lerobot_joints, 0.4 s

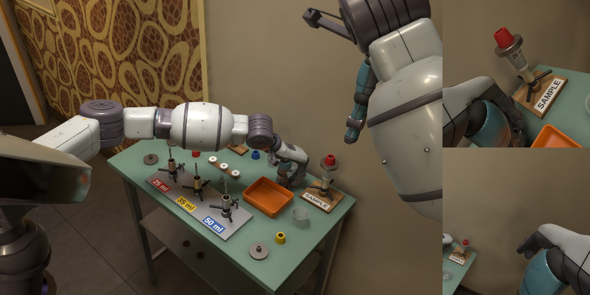R joints 114 37 -47 107 67 -115 55, 678 -143 545, 0 0 -100, 100 0 0, 119, tips 21 -13 152, 30 130 154, 6 130 155. L joints 94 40 -83 81 60 -50 29, 880 167 33, -1 0 -100, -94 33 1, 4, tips 22 -44 153, 33 -68 154, 9 -69 155. Torso joints 482. Base. Camera 120 -386 934, 50 59 -63, 75 -66 -2
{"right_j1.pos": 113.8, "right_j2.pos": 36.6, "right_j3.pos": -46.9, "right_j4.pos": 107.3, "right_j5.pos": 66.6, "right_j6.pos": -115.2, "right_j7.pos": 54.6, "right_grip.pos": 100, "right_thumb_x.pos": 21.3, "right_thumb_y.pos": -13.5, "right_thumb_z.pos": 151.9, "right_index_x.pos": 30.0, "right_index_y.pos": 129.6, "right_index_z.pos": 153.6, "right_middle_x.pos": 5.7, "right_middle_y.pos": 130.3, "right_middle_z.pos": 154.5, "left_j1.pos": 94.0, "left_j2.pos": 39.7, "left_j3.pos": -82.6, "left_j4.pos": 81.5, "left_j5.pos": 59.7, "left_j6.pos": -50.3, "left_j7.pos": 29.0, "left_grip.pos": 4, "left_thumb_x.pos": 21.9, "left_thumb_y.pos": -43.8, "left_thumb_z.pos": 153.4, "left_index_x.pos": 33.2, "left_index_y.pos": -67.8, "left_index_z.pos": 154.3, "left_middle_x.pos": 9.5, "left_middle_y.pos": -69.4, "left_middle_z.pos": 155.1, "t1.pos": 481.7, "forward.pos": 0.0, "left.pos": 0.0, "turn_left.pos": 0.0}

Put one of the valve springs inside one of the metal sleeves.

{"right_j1.pos": 113.8, "right_j2.pos": 36.6, "right_j3.pos": -46.9, "right_j4.pos": 107.4, "right_j5.pos": 66.6, "right_j6.pos": -115.3, "right_j7.pos": 54.7, "right_grip.pos": 100, "right_thumb_x.pos": 21.3, "right_thumb_y.pos": -13.4, "right_thumb_z.pos": 152.0, "right_index_x.pos": 30.0, "right_index_y.pos": 129.5, "right_index_z.pos": 153.6, "right_middle_x.pos": 5.7, "right_middle_y.pos": 130.2, "right_middle_z.pos": 154.5, "left_j1.pos": 95.6, "left_j2.pos": 42.3, "left_j3.pos": -81.2, "left_j4.pos": 87.1, "left_j5.pos": 59.0, "left_j6.pos": -54.6, "left_j7.pos": 32.6, "left_grip.pos": 0, "left_thumb_x.pos": 21.9, "left_thumb_y.pos": -47.6, "left_thumb_z.pos": 152.3, "left_index_x.pos": 33.2, "left_index_y.pos": -65.4, "left_index_z.pos": 154.3, "left_middle_x.pos": 8.5, "left_middle_y.pos": -65.5, "left_middle_z.pos": 153.2, "t1.pos": 481.8, "forward.pos": 0.0, "left.pos": 0.0, "turn_left.pos": 0.0}
